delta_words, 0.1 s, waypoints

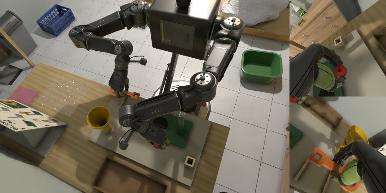R -197 805 507, 0 100 0, -42 0 -91, 15, tips 15 29 124, 24 58 125, 6 59 125, -10 42 56, -22 41 51. L -50 846 261, 0 100 0, -94 0 33, 26, tips 15 -24 124, 24 -66 125, 6 -66 125, -10 -40 59, -21 -40 53. Base. Camera 947, -11 85 51, 99 12 0

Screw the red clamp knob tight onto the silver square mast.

R right 10 up 10 near 5 tipaway 0 close 15t502516496i498492497m500493496r500500500l500500500 L right 20 up 50 cw 1 close 14t501486497i499508498m500506498r500499498l500499498 B500500500
